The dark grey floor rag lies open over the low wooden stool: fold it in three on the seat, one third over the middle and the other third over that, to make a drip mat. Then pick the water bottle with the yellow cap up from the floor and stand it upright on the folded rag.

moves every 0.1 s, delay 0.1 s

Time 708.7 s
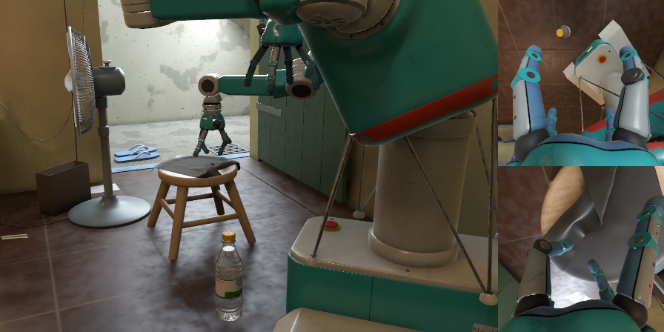C516 R471595615502600498414503552036t500475623i595500610m500525623r404500609e538532594 L517526492500600500533500594126t500573623i573500623m500427623r427500623e460485451

R501516503500501499500
R501513500
R500509500
R501508500
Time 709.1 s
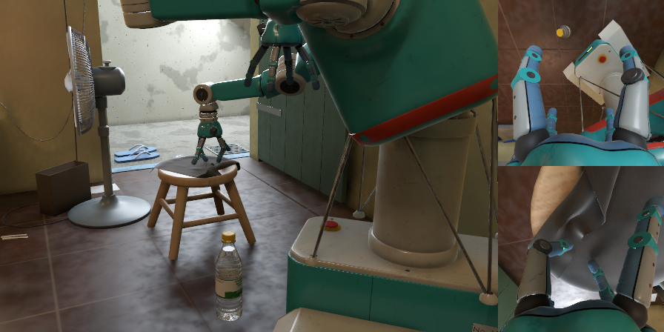C516 R470601617505600496415507552036t500475623i595500610m500525623r404500609e532530591 L517526492500600500533500594126t500573623i573500623m500427623r427500623e460485451

R502506499
R503505499
Ri502500498m500503502
Rt500504499i501500499m500498500r501500500
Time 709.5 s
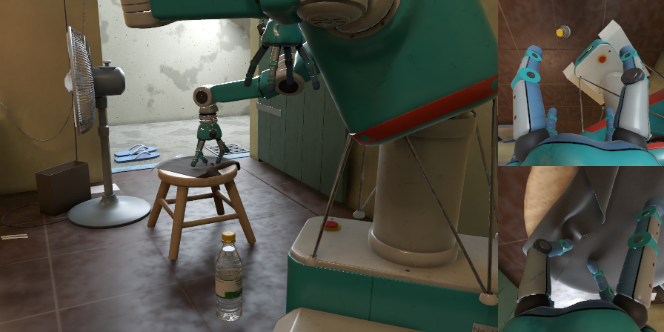C516 R469603617504600497415505552034t500475623i595500610m500522621r404500609e531530590 L517526492500600500533500594126t500573623i573500623m500427623r427500623e460485451

Rt500508497i498500501m500492498r503500502
R504504498t500510496i496500504m500489496r506500505
R505503496i494500504m500492498r506500504
R507502494t500502500i495500504m500498500r504500503
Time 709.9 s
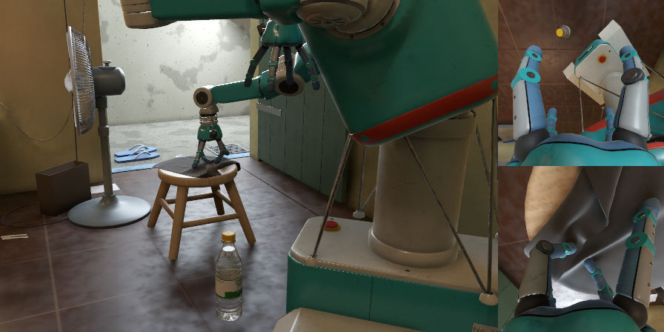C516 R470604616505600497415506552018t500483620i591500613m500515618r410500614e531530590 L517526492500600500533500594126t500573623i573500623m500427623r427500623e460485451

R509501493t500498502i496500503m500503502
R509501492500500500500t500496503i496500503m500505503
R510501492t500495503i501500499m500505503r497500497
R509502493i504500497m500505503r495500496
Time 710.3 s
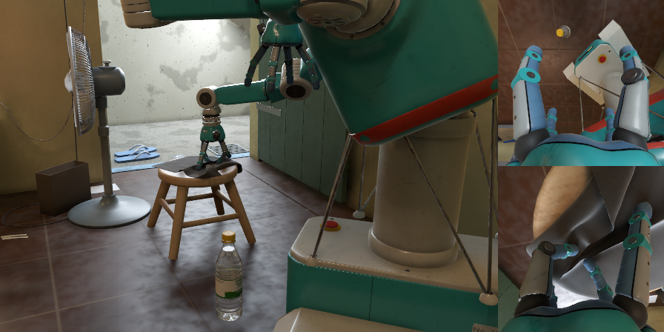C516 R472604614505600497415506552016t500485619i586500617m500514619r415500617e536533591 L517526492500600500533500594126t500573623i573500623m500427623r427500623e460485451

R508502494t500496503r494500495
R507502496m500504503r493500495
Ri503500498m500504503r493500494
R503501498i503500497r493500495
